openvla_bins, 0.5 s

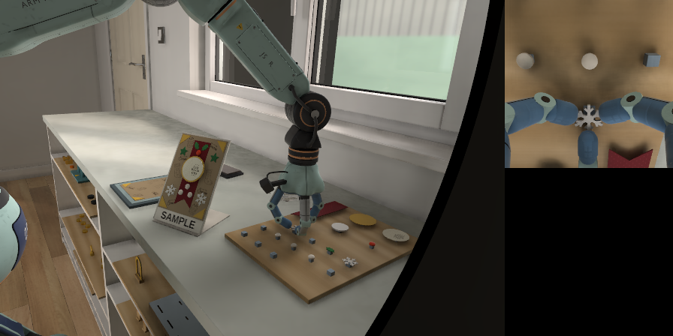R 94 129 762, -4 95 31, -10 -31 95, 22, tips 0 -19 132, 17 9 133, -17 9 133. Base. Camera 373, 4 -95 -31

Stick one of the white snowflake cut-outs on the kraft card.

125 103 141 128 127 128 12 128 128 128 128 128 128 128 128 128 128 128 128
